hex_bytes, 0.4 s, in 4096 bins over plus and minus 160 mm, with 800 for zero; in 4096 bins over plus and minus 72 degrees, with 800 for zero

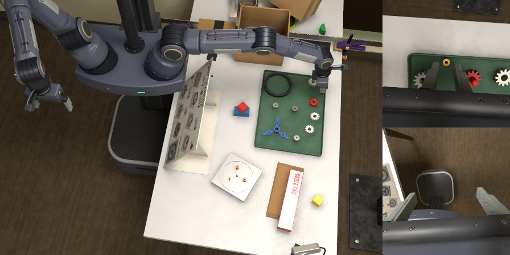R -537 1353 766, 0 100 0, -99 0 13, 110. L 525 1739 1053, 21 98 -4, -20 0 -98, 27. Base. Camera 1792, -3 90 44, 100 4 0

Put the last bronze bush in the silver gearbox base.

8008008008008008000007C58029348017FA800C15800800800
